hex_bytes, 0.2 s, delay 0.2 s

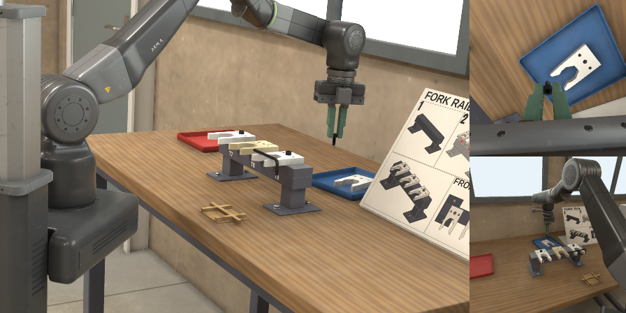R 265 398 1814, -1 100 -1, 99 1 16, 12. Base. Camera 529, 2 25 97, 100 -6 0

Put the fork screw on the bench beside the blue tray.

8559148C87F8803B1FFFA800800800
